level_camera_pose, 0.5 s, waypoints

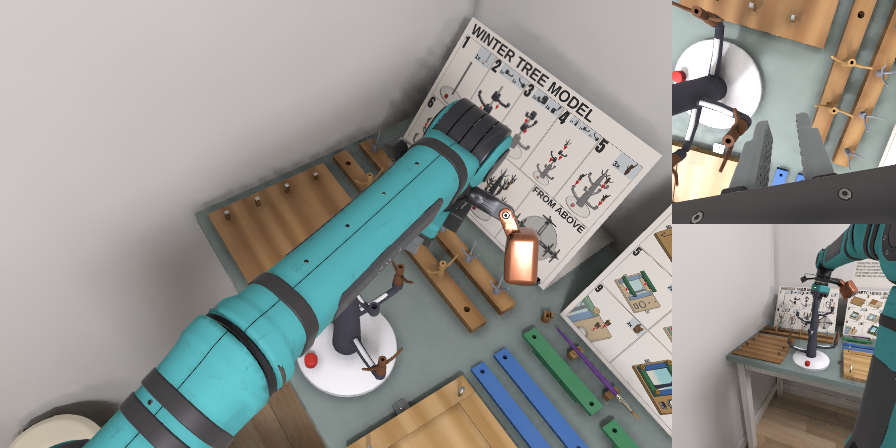R 122 732 499, -14 99 7, 51 1 86, 23. Base. Camera 925, 0 81 58, 100 0 0
R530683375486599507551501586023 B500500500

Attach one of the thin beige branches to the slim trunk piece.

R540712402460591506516500599023
